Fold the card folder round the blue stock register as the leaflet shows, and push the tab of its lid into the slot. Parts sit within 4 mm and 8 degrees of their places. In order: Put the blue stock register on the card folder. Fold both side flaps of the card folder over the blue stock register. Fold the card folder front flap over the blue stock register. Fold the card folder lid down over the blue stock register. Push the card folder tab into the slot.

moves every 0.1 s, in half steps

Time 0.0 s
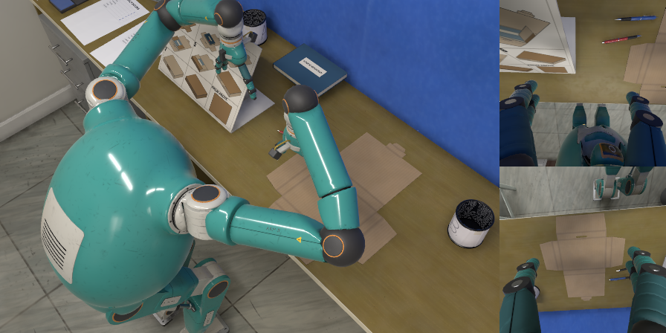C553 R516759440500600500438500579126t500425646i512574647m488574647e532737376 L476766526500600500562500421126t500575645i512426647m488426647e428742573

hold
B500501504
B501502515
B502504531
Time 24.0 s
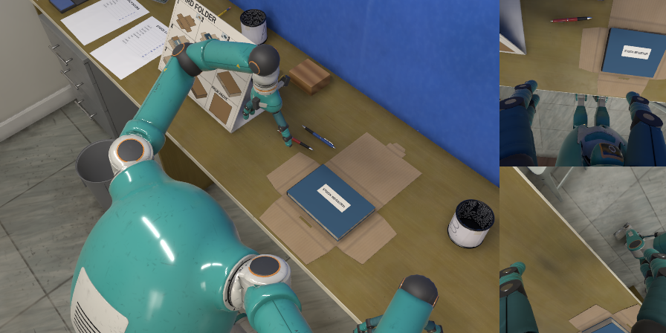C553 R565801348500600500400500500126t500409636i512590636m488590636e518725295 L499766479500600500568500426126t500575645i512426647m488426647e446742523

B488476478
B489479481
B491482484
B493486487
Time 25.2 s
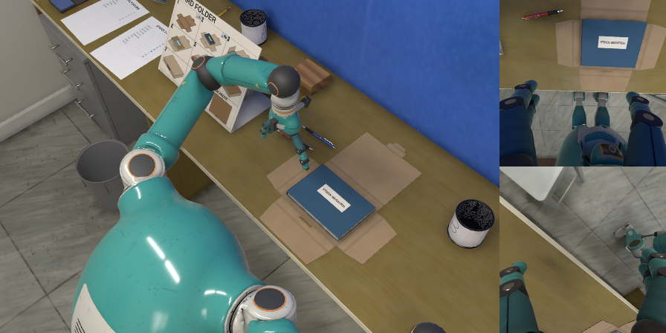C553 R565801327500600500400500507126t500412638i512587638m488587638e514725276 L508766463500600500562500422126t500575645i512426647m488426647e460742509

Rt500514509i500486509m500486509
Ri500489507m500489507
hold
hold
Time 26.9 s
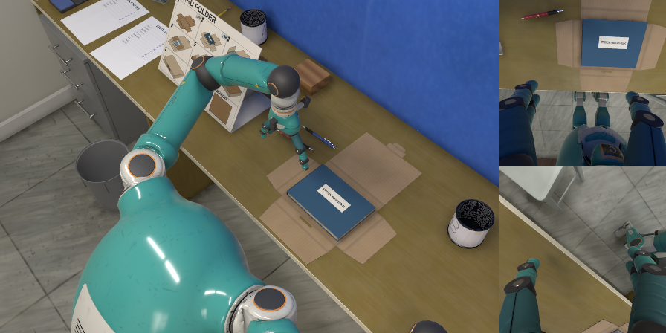C553 R565801329500600500400500508126t500426646i512573647m488573647e516725276 L508767463500600500562500422126t500574646i512427647m488427647e459741509

R503498538503510503500t500502500i500497500m500497500 L497518515497500497500t500497500i500503500m500503500
R502500555503512503500t500503499i500496499m500496499 L496524519495500497500t500496500i500504500m500504500e465498516
R503504567503514503500t500506499i500493499m500493499 L495530524495500495500t500493499i500507499m500507499e455494518
R502502573503516505500t500504500i500499500m500499500 L493530524495500495500t500497500i500501500m500501500e451496519
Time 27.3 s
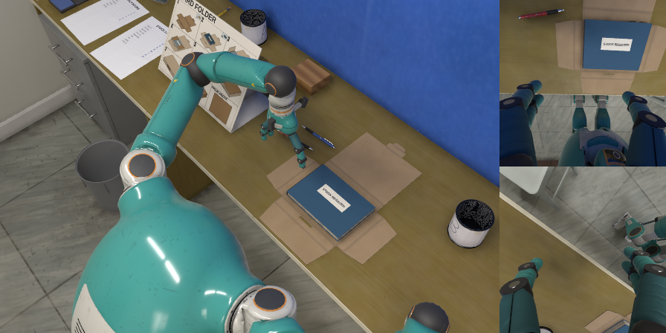C553 R566801338498600502401497515120t500430646i512568647m488568647e525726279 L507771467502600497562497422120t500569646i512432647m488432647e451740512

R501502576505516505500t500510502i500493502m500493502 L491532525495500495500t500490502i500507502m500507502e453498517
R501502576505516505500t500504500i500495500m500495500 L493534524493498495500t500497500i500504500m500504500
R502502573505516505500t500508499i500492499m500492499 L493534524493498495500t500492499i500507499m500507499
R504504573503516505500t500506499i500491499m500492499 L495536524495500495500t500494498i500507498m500507498
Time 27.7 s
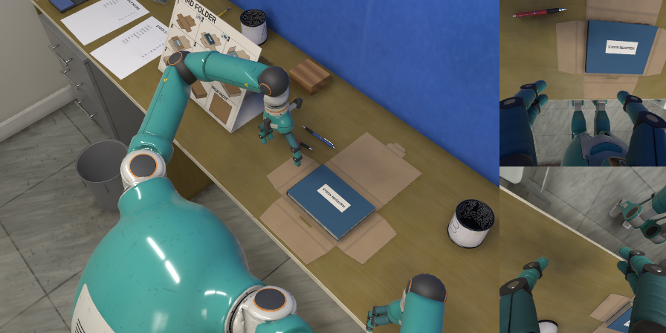C553 R566801356494600506404492528103t500439647i512560647m488560647e540730286 L506779472506600492563490423104t500561646i512439648m488439648e442742516

R506504572503516505500t500507499i500490499m500490499 L497536523495500495500t500493499i500509499m500509499
R506504572505516503500t500506500i500495500m500496500 L497534523495500495500t500494500i500509500m500509500
R506504572505516503500t500506499i500495500m500493500 L497534521495500495500t500494500i500508500m500508500
R507502574505516505500t500506499i500495500m500495500 L498534519495500495500t500494500
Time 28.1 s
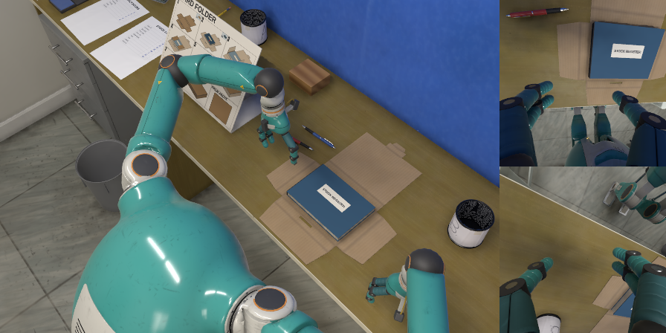C553 R567802373491599509409488540087t500447646i512552647m488552647e552735296 L505787477510599488562485423086t500553646i512449647m488449647e435747518

R505504575505516505500t500507500i500491498m500491499 L498534519495498495500t500493500i500508498m500508498e472510504
R507506574505516505500t500507498i500494500m500495500 L500536518495500495500t500493498i500505500m500505500
R508506572503518505500t500508495i500494497m500495498 L501536520495500495500t500493495i500506497m500506497
R508510570503518505500t500507493i500494493m500494493 L501538520493500497500t500493492i500506493m500506493
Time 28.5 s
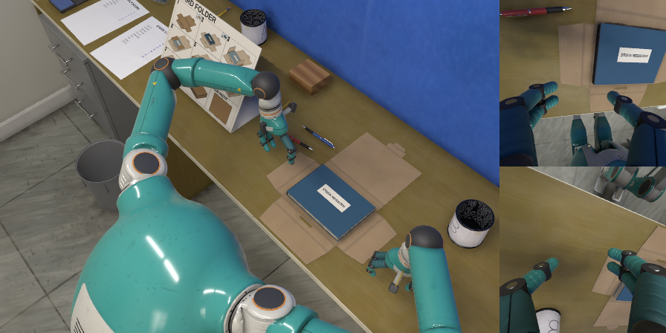C553 R568803389488598513415483551071t500456644i512544645m488544646e563739308 L505795481513598484562480424071t500544644i512456646m488456646e429750519

R510510570504518507500t500505493 L503534520495500497500t500495493
R511516567504518507500t500504493i500496493m500495493 L502538516497500497500t500495493i500504493m500504493
R512520569504518507500t500503495i500496493m500496493 L501540514497500497500i500504493m500504493
R510524570504518507500i500495493m500495493 L501538514495500495500i500505493m500505493
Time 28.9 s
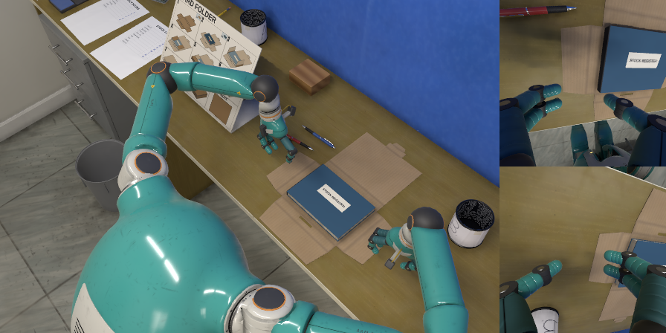C553 R571806404485597517424477561057t500463635i512536636m488536637e570745320 L505803485515597481561476425056t500537635i512464637m488464637e426754520

R510528570504518507500t500504496i500495494m500495493 L502536516495500495500t500496496i500505494m500505494
R511528567504516507500t500501498i500496497m500495496e519520555 L502536516495498497500t500499498i500504497m500504497
R510526563503516505500t500502497i500496498m500495498 L503534514497498497500t500498497i500504498m500504498e492510502
R510520553503514505500t500502498 L502530510497500497500t500498497
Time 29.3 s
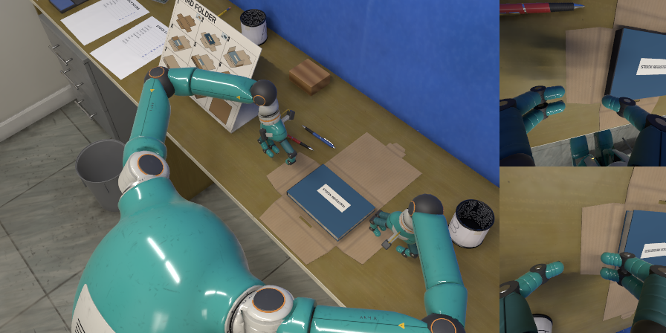C553 R573813419482596521434472570048t500465631i512531631m488530631e574750333 L506812488518596478561471426048t500535632i512469631m488469631e423758520

R509514541503512505500t500503498i500497500 L504520507497500497500t500496498i500503500m500503500
R506514527503508503500t500504499 L501520504498500498500t500496499
R502510518 L500512502t500496500
R500504508500502500500i500497499m500497499
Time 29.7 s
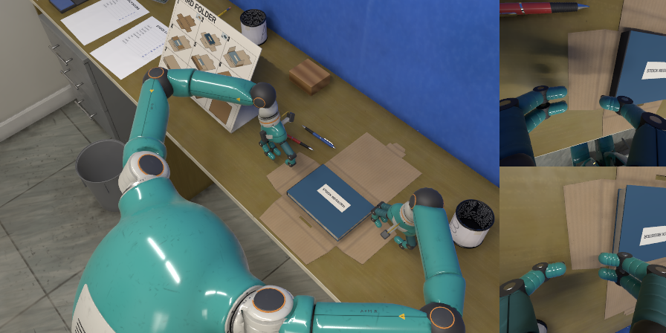C553 R574815426480595524439469573042t500469629i512528631m488528631e575753338 L506815489519595476560469426041t500530629i512472631m488472631e422759520

Rt500502500i500499500m500499500
Rt500501500
Ri500501500
Ri500501500
hold
R498508500497500497500 L500506500503500503500
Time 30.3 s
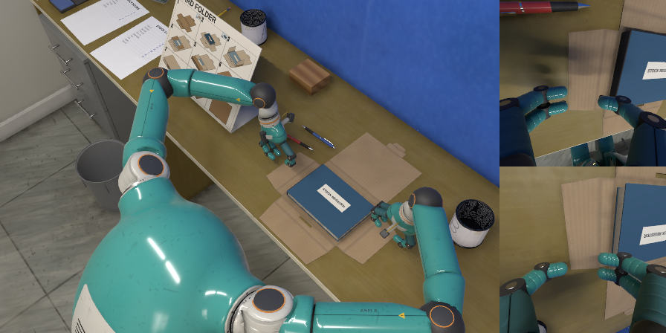C553 R574815426480595524440469574039t500471629i512528630m488527631e575753338 L506815489519595476560469426039t500529629i512472631m488472631e422759520

R497520503490500490500 L502518500510500508500
R494528508485500487500 L502526498515500513500
R494528508483500488500 L501526496517500512500
R495526505485500489500 L503522495515500511500
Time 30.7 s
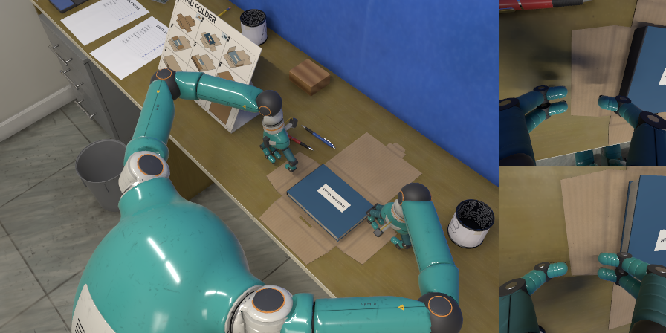C553 R573820427488598514438481576039t500471629i512528630m488527631e575754344 L506820489512598486562481424039t500529629i512472631m488472631e428761520

R497520505490500492500 L503522495510500508500
R498516502495500495500 L504518499505500505500
R498512500 L502512500
R498508500 L500506500
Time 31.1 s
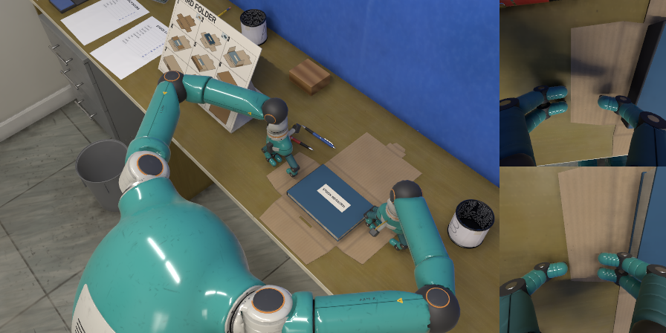C553 R573824428493599510437488577039t500471629i512528630m488527631e575755348 L507824489508599490563488423039t500529629i512472631m488472631e432763519

R498506500 L500506500
L500504500
hold
hold
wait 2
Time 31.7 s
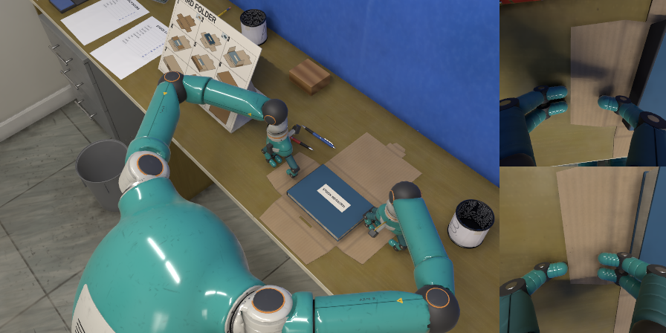C553 R572825428492599510437488577039t500471629i512528630m488527631e575756348 L507825488508599490563488423039t500529629i512472631m488472631e432763519

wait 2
R500502500 L500502500
hold
R500504500 L502504498
hold
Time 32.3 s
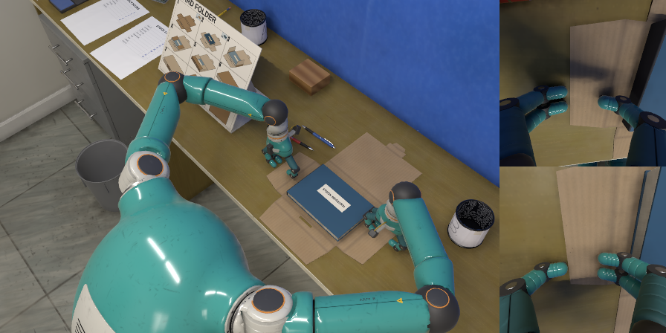C553 R572825428493599510437488577039t500471629i512528630m488527631e575756348 L507825488508599490563488423039t500529629i512472631m488472631e432763519

hold
R500504500 L500502500
L500504500
R500502500t500500501
hold
hold
Rt500499501
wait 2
L502502498
Rt500499502
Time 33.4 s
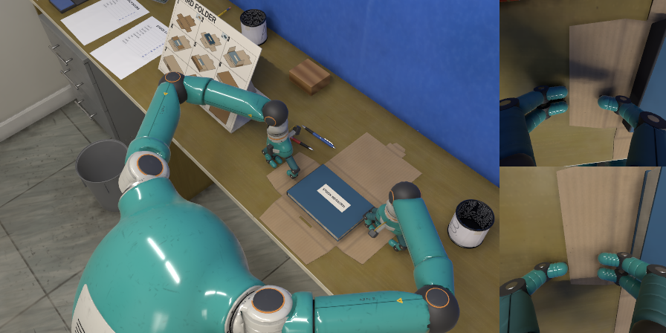C553 R572825428493599510437488577039t500471629i512528630m488527631e575756348 L507825488508599491563488423039t500529629i512472631m488472631e432764519

R498502502 L503502497i500499500
L503502497m500499500
R498502502 L503502497
R498502502 L503502497
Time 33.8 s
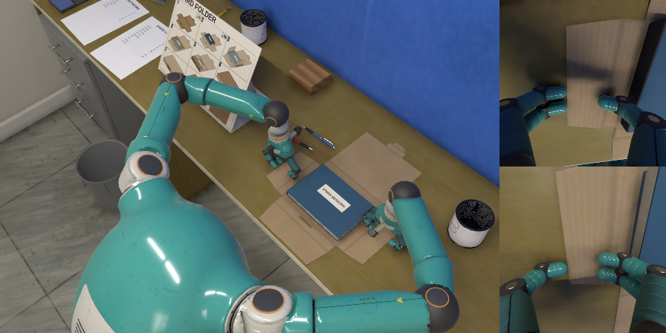C553 R572825428493599509437488577040t500471630i512528630m488527631e575756348 L508825487508599490563488423040t500529629i512472630m488472630e433764519

R498502502 L503502497
R497502503 L502500498
L502500498i500501501
R498502502t500501500 L502502498
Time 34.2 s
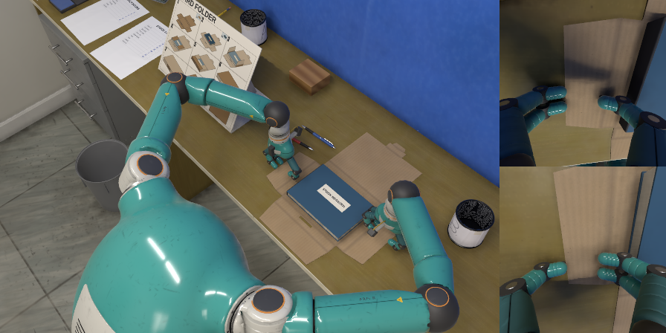C553 R572825428493599509437488577040t500470630i512528630m488527631e575756349 L508825487508599490563488423040t500529629i512471631m488471630e434764519

R498502502 L502502498m500501501
hold
Rt500501499 L502502498
R498500502
L502502498i500502500m500502500
Rt500502499
hold
Rt500503499
Li500503499m500503499
hold
Rt500504499 L503500497
R498498502
L503498497
R497496505t500504498 L503496497m500504499
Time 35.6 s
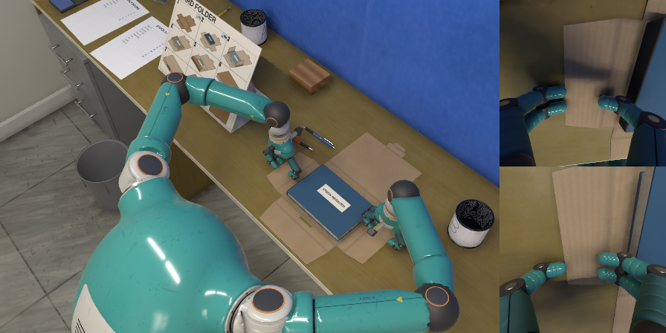C553 R572825428493599510437488577041t500470630i512528630m488527631e575756349 L508825487507599491563488423040t500529629i512471631m488471631e434764519

L503494497i500504499
R499494504t500505498 L503492497
R499492504
Rt500506498 L503494497
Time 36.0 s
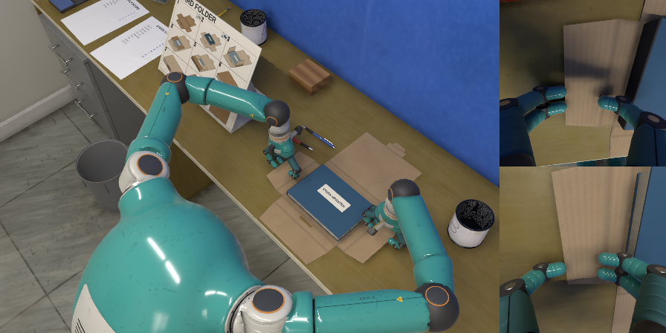C553 R572824429493599509437488577041t500469630i512528630m488527631e575755349 L508824487507599490563488423040t500529629i512471631m488471631e434763519

R497494503 L505494497
Lm500505499
Rt500506498 Li500505499
Rt500507498 L503498497
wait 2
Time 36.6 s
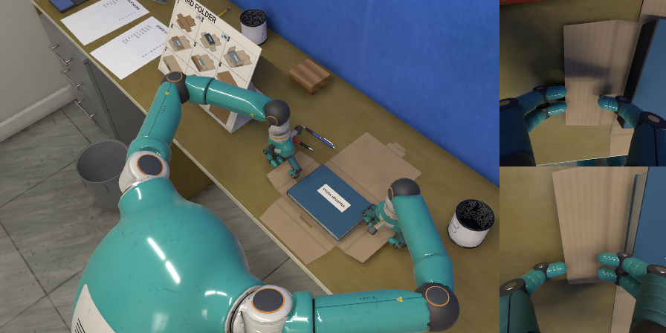C553 R572823428493599509437488577040t500470630i512528630m488527631e575755349 L508823487507599490563488423040t500529629i512471631m488471631e434763519

Lm500506498
Rt500507497
R497498505 L503496495i500506498
R495494505 L505490495
R495488505500500502500t500507498 L505486495500502498500
R493486506 L505484495
